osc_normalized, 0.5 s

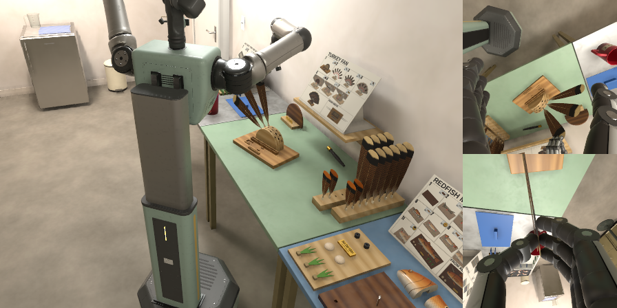R 658 -180 385, 7 36 -93, -86 50 13, 0, tips 0 -10 144, 23 5 146, 0 6 146, -23 6 146. L 478 201 563, 0 0 -100, 99 16 0, 126, tips 0 76 145, 23 -74 147, 0 -74 147, -23 -74 147. Base. Camera -1193 -636 1120, 80 26 -54, 32 -95 1

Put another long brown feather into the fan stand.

[0.013, 0.009, 0.025, 0.000, 0.000, 0.000, 1.00, 0.000, 0.000, 0.000, 0.000, 0.000, 0.000, 0.000, 0.000, 0.000, 0.000, 0.000, 0.000, 0.003, -0.003, -0.001, 0.000, 0.000, 0.000, -1.00, 0.000, 0.000, 0.000, 0.000, 0.000, 0.000, 0.000, 0.000, 0.000, 0.000, 0.000, 0.000, 0.000, 0.000, 0.000]
